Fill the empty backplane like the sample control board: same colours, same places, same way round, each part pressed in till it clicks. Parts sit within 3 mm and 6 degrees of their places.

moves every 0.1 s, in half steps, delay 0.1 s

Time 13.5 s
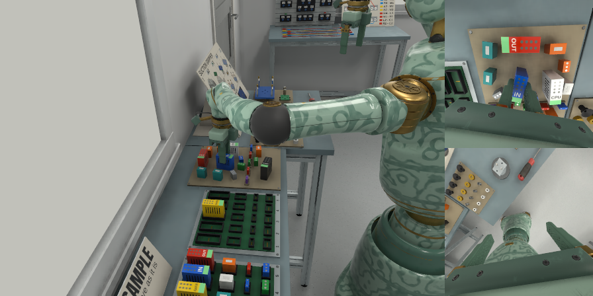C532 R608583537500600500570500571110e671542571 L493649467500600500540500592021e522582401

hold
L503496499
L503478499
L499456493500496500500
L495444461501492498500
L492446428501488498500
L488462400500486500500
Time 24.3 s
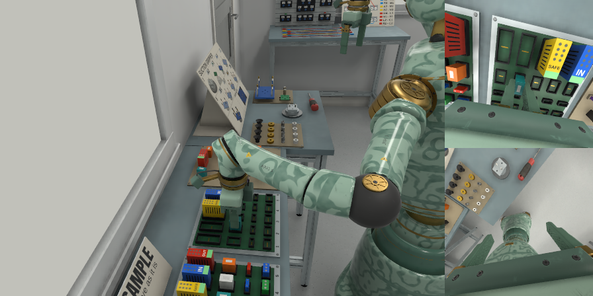C532 R609583537500600500570500571110e671542571 L500650397500600500517500599017e558596354

L500504500
L500506500500502500500
L500516500500506500500
L500526500
L500526500
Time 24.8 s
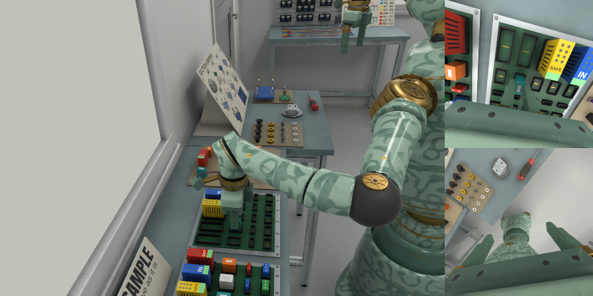C532 R609583537499600500570500571110e671542571 L500651397500600500515500599017e558595354

hold
hold
L501506498e502510501
L501496498500500500500
L502494501
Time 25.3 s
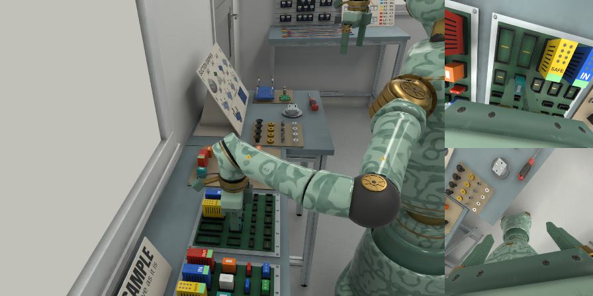C532 R608583537500600500570500571110e671542571 L500652397501600500515500599017e558596354

hold
hold
hold
L502494501500500500510
L502494501500500500508
hold
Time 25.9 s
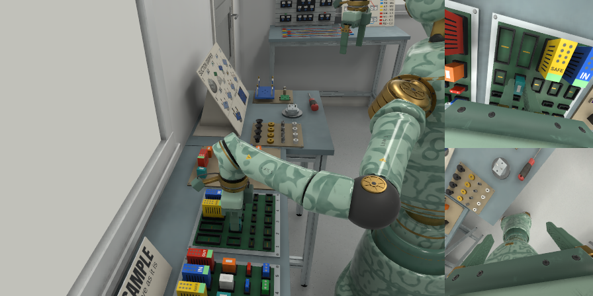C532 R608583537500600500570500571110e671542571 L500652398500600500515500599026e558596354

L501500498
L499498497
L500476500500504500500
L498454508502514501500
L490442537502532501500
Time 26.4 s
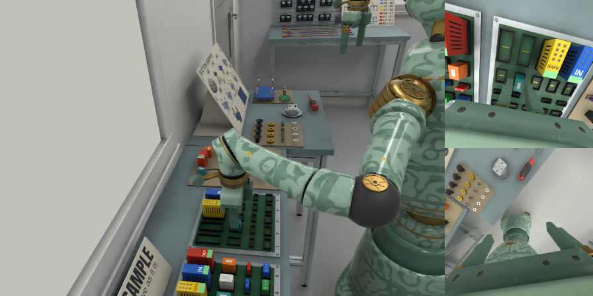C532 R608583537500600500570500571110e671542571 L500648398500600500517500598025e558596354

L477444571500548500506
L466462597498556499500
L461480612498560499500
L461490617500560500500
L461496617502558501500
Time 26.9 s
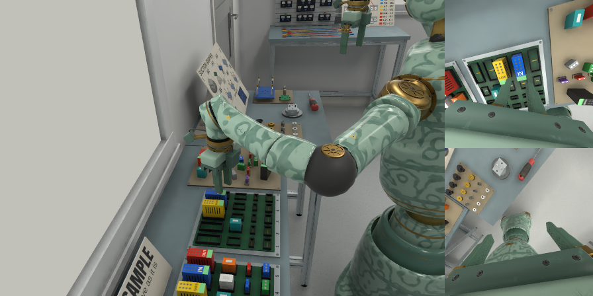C532 R608583537500600500570500571110e671542571 L492637421501600499562500579031e542587365

L461498615502558501500e434460590
L460500614502558501500
L458500618501558503500
L461504615501558503500
L465508603502558501500
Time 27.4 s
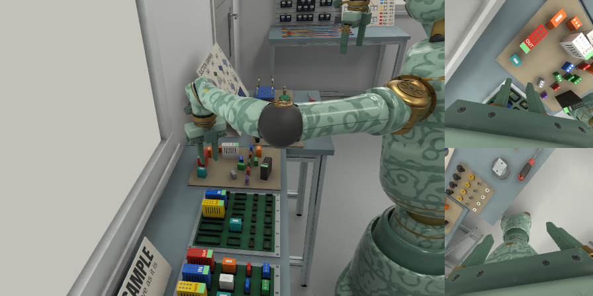C532 R608583537500600500570500571110e671542571 L481638453501600499594499534031e525577392

L469514587502558501500
L477520562503556504500
L485520537503550504500
L492512516501530503500
L496504503
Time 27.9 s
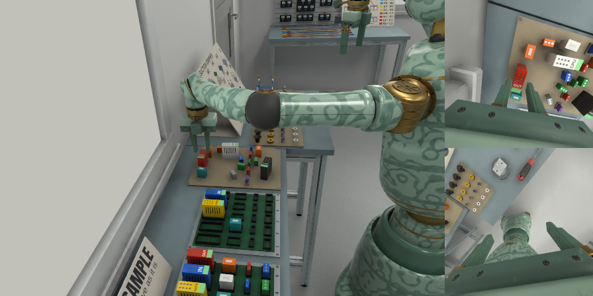C532 R608583537500600500570500571110e671542571 L475642471501600500599499485031e520580414

hold
hold
hold
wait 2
L503512499500502500500
L503524499
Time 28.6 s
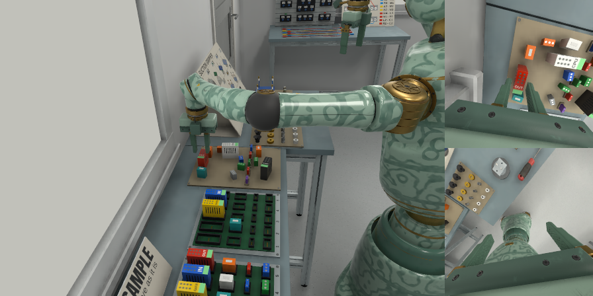C532 R608583537500600500570500571110e671542571 L475643472500600500599500483031e519580415

L503526499
L502522501
L500516500
L500506500500500500469
hold
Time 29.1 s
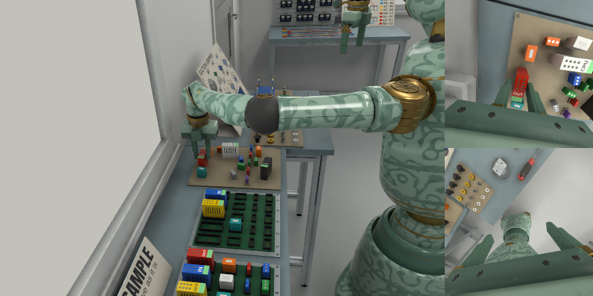C532 R608583537500600500570500571110e671542571 L475649472500600500598499482031e519583415

L501500498
L501500498
L501496498500496500500
L501480498500480500500
L502456496500462500500
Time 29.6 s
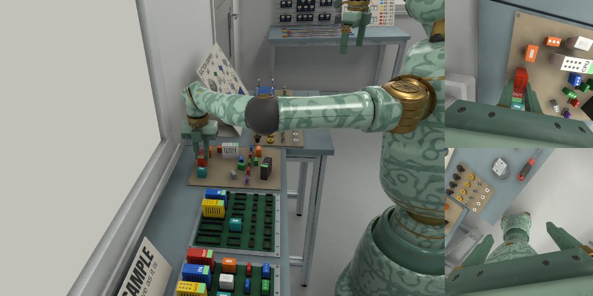C532 R608583537500600500570500571110e671542571 L475649472501600500599499484021e519583415

L506434483500448500500e506458480
L513422466500440500500
L522432439500438500500
L529450416501438498500
L534474403501438498500
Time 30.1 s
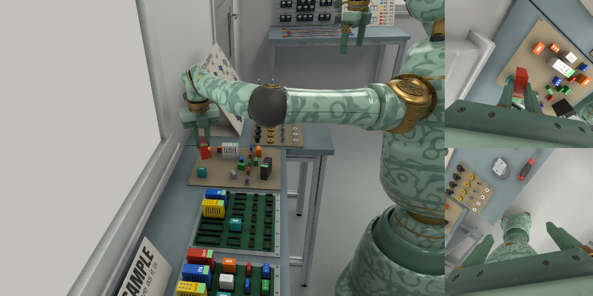C532 R608583537500600500570500571110e671542571 L477633464499600500595501532021e521574406

L537492397499438497500
L537510397499436497500
L532526406499438497500
L525544430499438497500
L518556451498436499500
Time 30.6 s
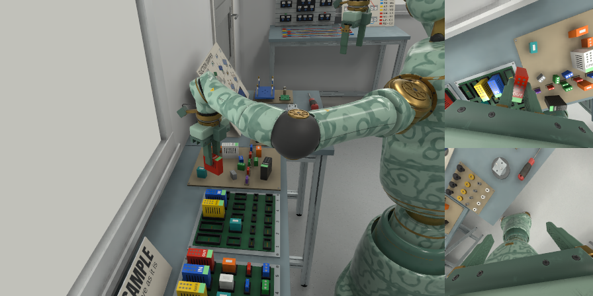C532 R608583537500600500570500571110e671542571 L486632438500600501561500580021e531579380

L508550475498440499500
L503538490500446500500
L502520496500468500500
hold
hold
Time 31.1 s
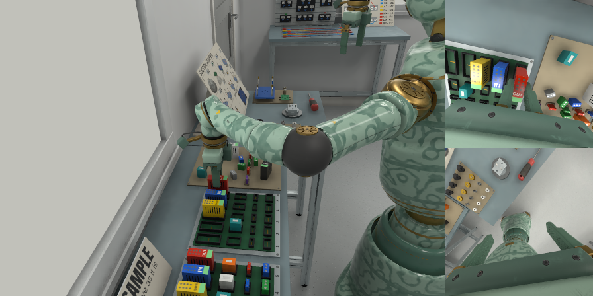C532 R608583537500600500570500571110e671542571 L488644431500600500515500599021e534583375

hold
hold
L501504498
L501510498
L501512498
L500510500500502500500
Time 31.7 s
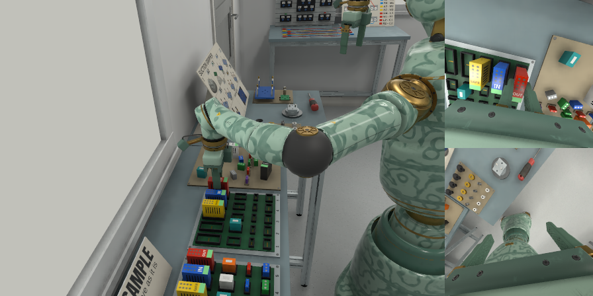C532 R608583537500600500570500571110e671542571 L489645431500600500514500599021e534583374

L502506501500498500500
L501504498500494500500
L501504498
L501506498500500500500
L501518498500502500500
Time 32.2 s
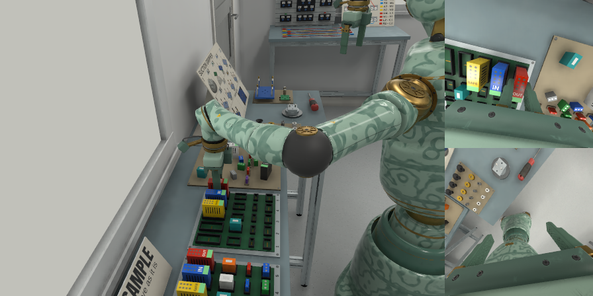C532 R608583537500600500570500571110e671542571 L488646431500600500513500599021e534583375

L501530498
L501528498
hold
hold
L501506498
L501496498500500500500
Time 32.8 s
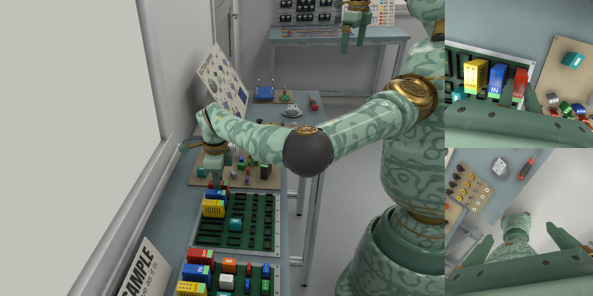C532 R609583537500600500570500571110e671542571 L488648431500600500514500599021e534583375

L502494501
hold
hold
hold
L502494501500500500510
L500494500500500500508
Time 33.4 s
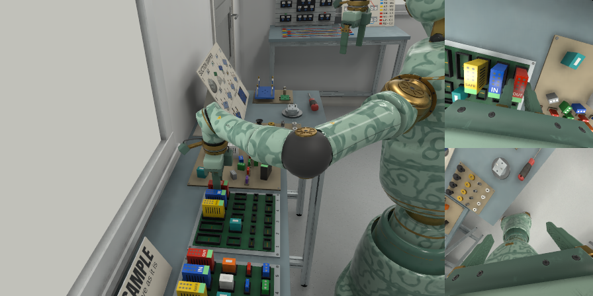C532 R608583537500600500570500571110e671541571 L488648431500600500514500599021e534584374

L501496498
hold
L501496498
L503478499
L502460505
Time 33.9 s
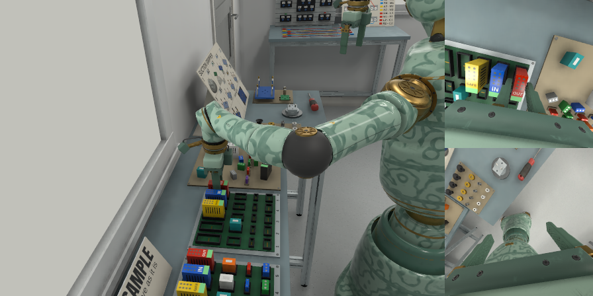C532 R608583537500600500570500571110e671542571 L488647431500600500514500599029e534583374

L496456529
L491462558501500498508e471470544
L486476585e460462569
L483490604500498500500e457462588
L481498612
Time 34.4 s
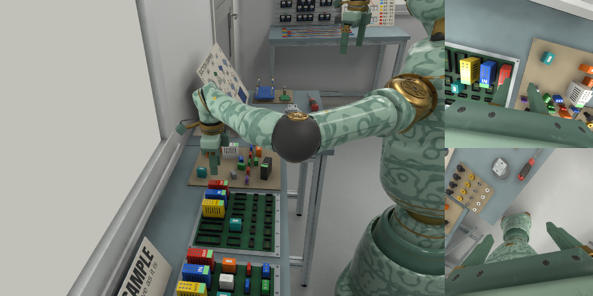C532 R608583537500600500570500571110e671541571 L487638442501600501514499599037e529578383

L481498612
L484500611
L484504606
L484510597502498501500
L488516581
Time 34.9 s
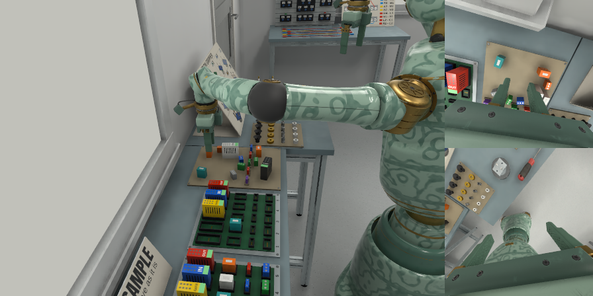C532 R608583537500600500570500571110e671542571 L482638473501600500513500599037e521572413

L491520558
L493520535
L497514514
hold
hold
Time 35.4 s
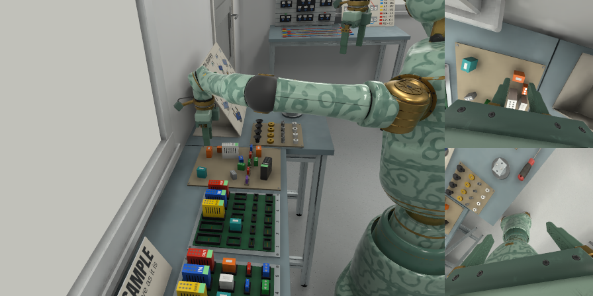C532 R608583537500600500570500571110e671542571 L479643487501600500512500599037e520575428

hold
hold
L501522498
L501546498
L501548498
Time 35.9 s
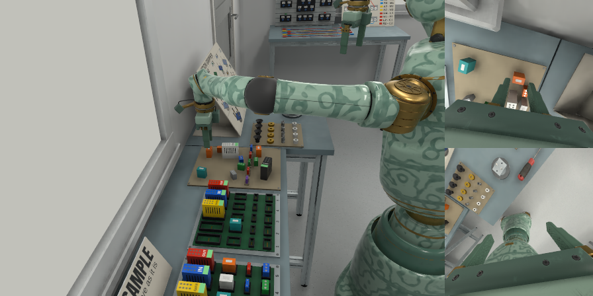C532 R608583537500600500570500571110e671542571 L479646487500600501512499599037e520576428

L501534498499500502500
L501518498
L502508501500500500463
hold
hold
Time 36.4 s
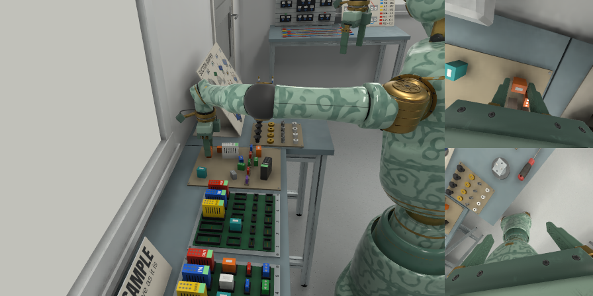C532 R608583537500600500570500571110e671542571 L479653487500600500512500599027e520581429

hold
L501494498
L501474498e501482498
L501450498e502468496
L501422498
L503402495500504500500
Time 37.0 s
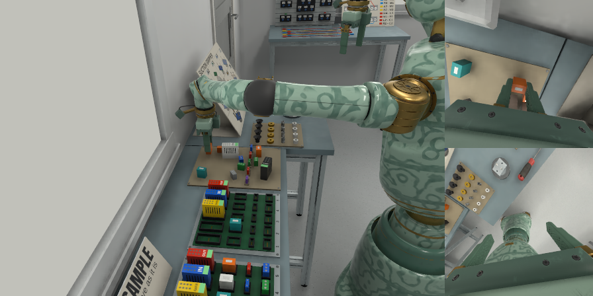C532 R608583537500600500570500571110e671542571 L479648487500600500512500599027e520577428

L515412470500526500500
L526436441498548499500
L533466418498560499500
L540490408498562499500
L543500403498562499500
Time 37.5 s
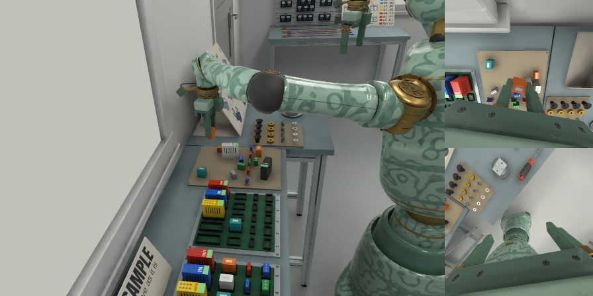C532 R608583537500600500570500571110e671542571 L484629476499600500542500591027e521570413

L543500403499562497500
L543500403499562497500
L542500400498562499500
L542500400498562499500
L542504405498562499500
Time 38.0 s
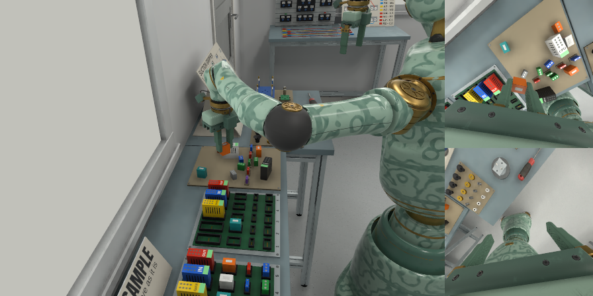C532 R608583537500600500570500571110e671542571 L495628450499600501585500552027e529577384

L538524412496562498500
L530548428496560498500
L519566454498558499500
L510570480500548500500
L504560493499528502500
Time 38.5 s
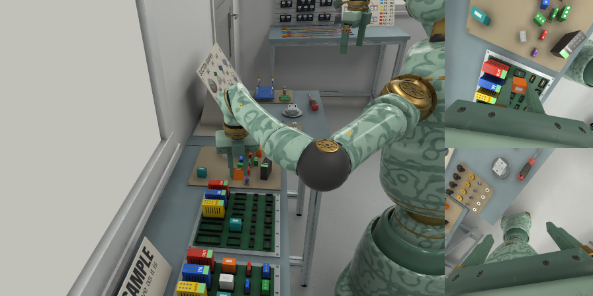C532 R608583537500600500570500571110e671542571 L504638429501600500600499498027e541586367

L501542498
L501522498
hold
hold
hold
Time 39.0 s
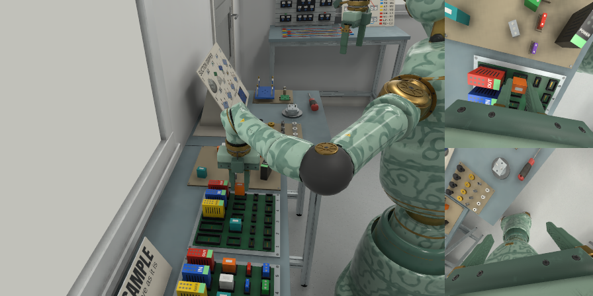C532 R608583537500600500570500571110e671542571 L504648428500600500599500486027e541587366

hold
L502506501
L502514501
L500514500498504499500
L500510500500506500500
L500506500500498500500
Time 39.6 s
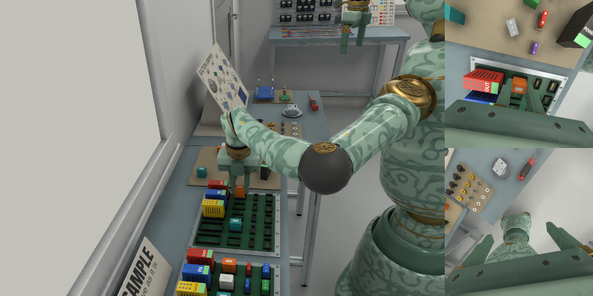C532 R608583537500600500570500571110e671542571 L504650429501600499599499484027e541587367

L498506499500488500500
L498504499500492500500
L498506499502502501500
L498518499
L498528499500502500500
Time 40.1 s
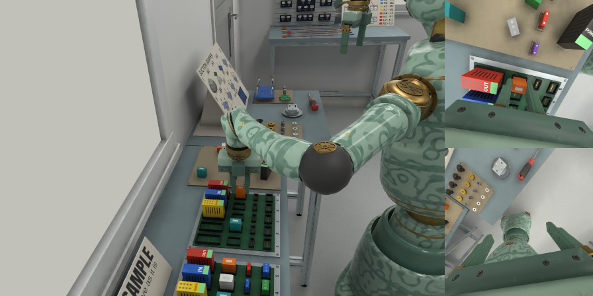C532 R609583537500600500570500571110e671542571 L505651429501600500599499486027e541587366

L498528499
hold
L498518499500500500500
hold
L498516499
L500506500
L500498500
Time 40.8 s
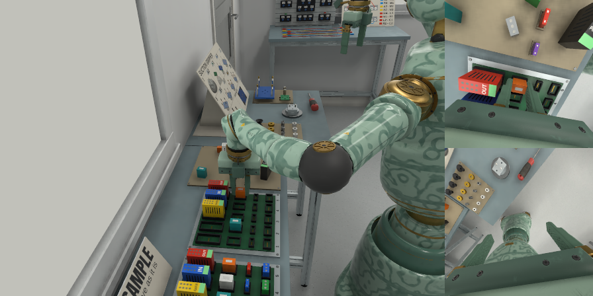C532 R609583537500600500570500571110e671542571 L505652429500600499599499486027e541587367

L502494501
hold
hold
hold
L500496500500500500510
L500496500500500500508
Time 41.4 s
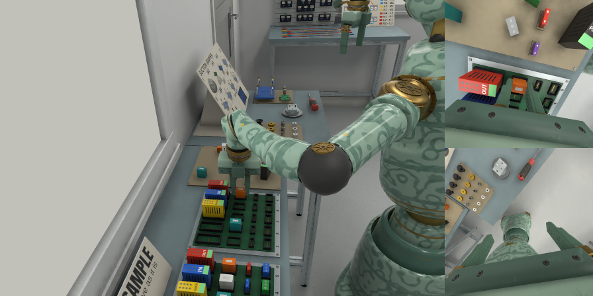C532 R608583537500600500570500571110e671542571 L505652429501600499599499486027e541587367

hold
hold
L503496499
L503478499
L504460505502502501496
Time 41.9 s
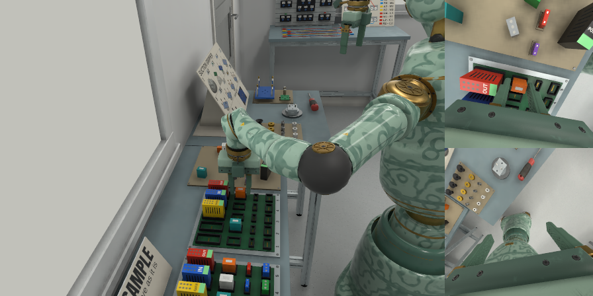C532 R608583537500600500570500571110e671542571 L505652429501600499599499486035e541587367

L520452526502508501500
L542454550500514500500
L558470572498516499500
L564488582498516499500
L561498578501516498500
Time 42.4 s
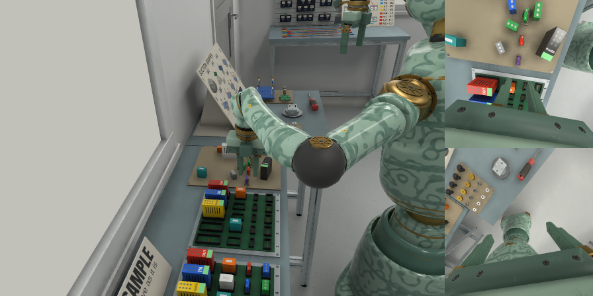C532 R608583537500600500570500571110e671542571 L513641439500600500597500477031e538585370

L554502566501516498500
L541508548501516498500
L527512534501514498500e482488527
L513508518
L504500505502504501500
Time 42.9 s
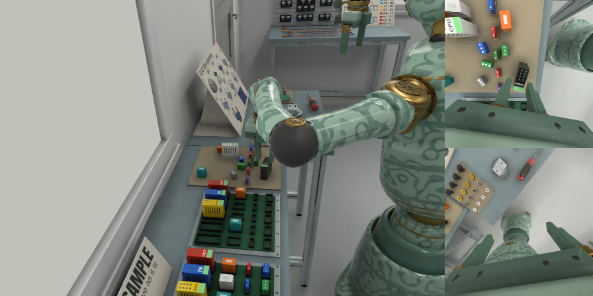C532 R608583537500600500570500571110e671542571 L525642455501600499593499463031e529582382

hold
hold
hold
L500504500
L503512499
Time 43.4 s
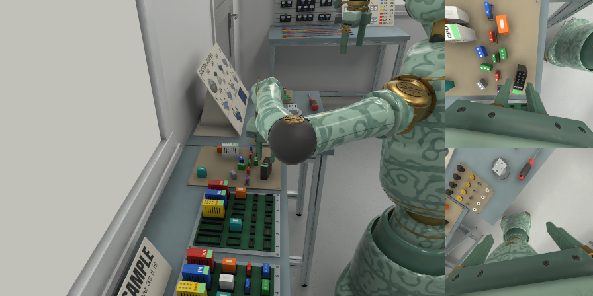C532 R608583537500600500570500571110e671542571 L526643455500600500592500461031e529581383

L503524499
L503532499500502500500
L501524498
L500510500500500500469
L500502500
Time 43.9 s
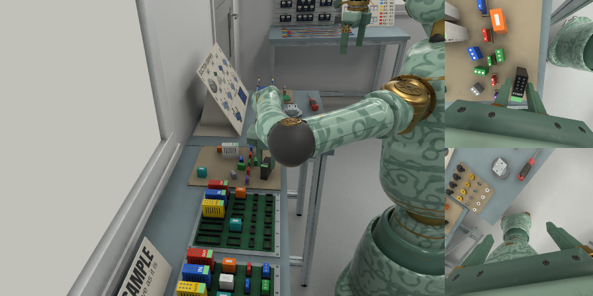C532 R608583537500600500570500571110e671542571 L526648455501600500592499461031e529583383

hold
hold
L501496498500498500500
L499478497500482500500
L496454494500466500500
L486434475500456500500
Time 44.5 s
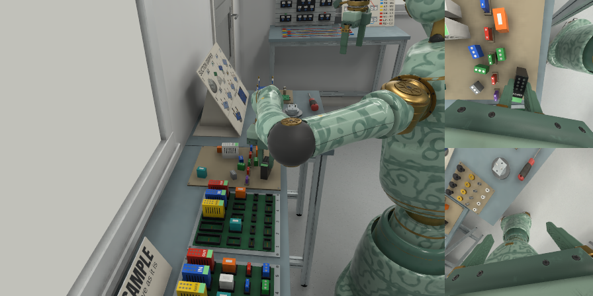C532 R608583537500600500570500571110e671542571 L526647455501600500594499466021e529582383

L470424453500448500500
L454436427500444500500
L444456413498444499500
L438476406498444499500
L435488399498444499500
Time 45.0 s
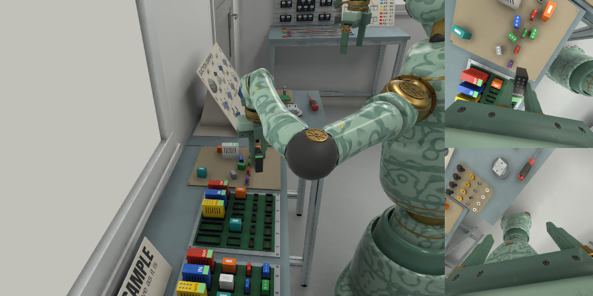C532 R608583537500600500570500571110e671542571 L516631441500600501599499514021e537584371

L436496397497444501500
L436500397497444501500
L434502397499444502500e527518478
L433504398499444502500e521516486
L436514400497444501500e513512493
